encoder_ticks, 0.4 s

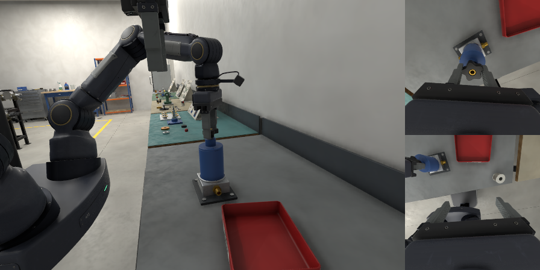R joints -8 10 17 80 -21 99 23, 404 -189 1221, 0 0 -100, 0 -100 0, 110. L joints -6 45 33 76 -40 80 -162, 514 38 1033, 0 0 -100, -47 -88 0, 44. Torso joints 530. Base. Camera 435 -580 1205, 9 96 -28, 99 -11 -6
1962,2159,2243,2955,1806,3174,2309,110,1976,2562,2418,2916,1592,2953,206,44,530,0,0,2048

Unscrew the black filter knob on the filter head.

1962,2159,2243,2955,1806,3174,2309,110,1937,2546,2346,2917,1641,2930,544,34,530,0,0,2048
